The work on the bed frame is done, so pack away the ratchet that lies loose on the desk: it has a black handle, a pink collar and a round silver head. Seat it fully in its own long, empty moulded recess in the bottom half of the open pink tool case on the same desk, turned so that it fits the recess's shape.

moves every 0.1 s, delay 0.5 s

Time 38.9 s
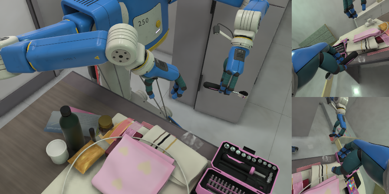C548 R511646383500600499599500514047t515516624i522578625m504578625e408615388 L562667409480596483513520597013t516467624i521439625m504439626e610649514

B516507482
B517508482
B517508482
B517508482
B517508482
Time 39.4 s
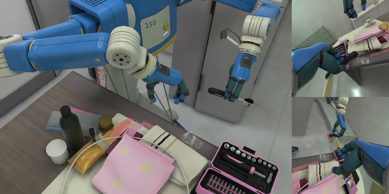C548 R512646379500600499600500508047t515516624i522578625m504578625e410616390 L565667401479596484519520596013t516467624i521439625m504439626e618649503

B516508482
B516508482
B516508482
B516508483
B516507483
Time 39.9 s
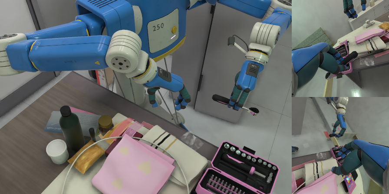C548 R513646374500600499600500502047t515516624i522578625m504578625e412616392 L567667393478596485525520595013t516467624i521439625m504439626e627649491

B516508482
B516508483
B516507484
B515507484
B515507484
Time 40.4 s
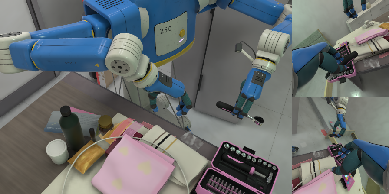C548 R513646370500600499600500495047t515516624i522578625m504578625e414616394 L569667385477596487531520593013t516467624i521439625m504439626e635649479

B514507484
B514506485
B513507485
B513506486
B512506487
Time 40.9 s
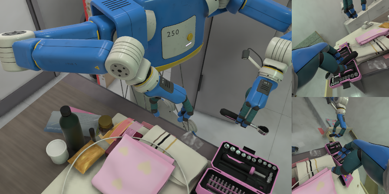C548 R514646365500600499599500489047t515516624i522578625m504578625e416616395 L570667377476596488537520591013t516467624i521439625m504439626e641649467

B512505488
B511505488
B510505488
B509505489
B509505490
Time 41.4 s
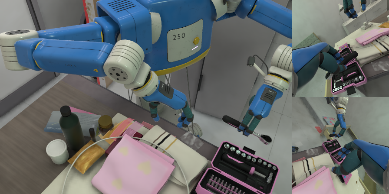C548 R513646361500600499599500484047t515516624i522578625m504578625e417616397 L570667370476596489542520589013t516467624i521439625m504439626e647649456

B509504491
B508504492
B507503493
B506503493
B506503494
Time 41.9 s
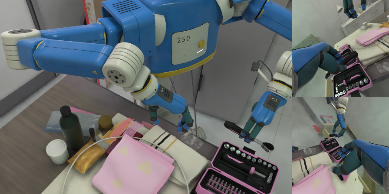C548 R513646358500600499598500480047t515516624i522578625m504578625e419616398 L570667364475596490545520587013t516467624i521439625m504439626e650649447

B505502495
B504502496
B503501496
B502501497
hold
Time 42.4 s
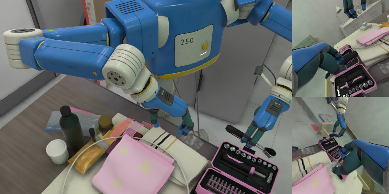C548 R513646356500600499597500477047t515516624i522578625m504578625e420616398 L570667361475596491548520585013t516467624i521439625m504439626e653649441

hold
hold
L501500500
L501501499
L500504497
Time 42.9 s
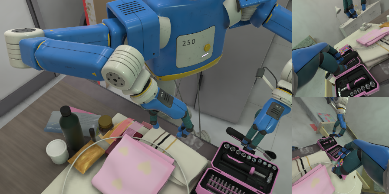C548 R513646355500600499597500476047t515516624i522578625m504578625e420616398 L570667359475596491549520585013t516467624i521439625m504439626e654649438

L500505496500500499500
L501508495t501470487i499520492
L501509495500500499500
L501511495
L501512495501500499500
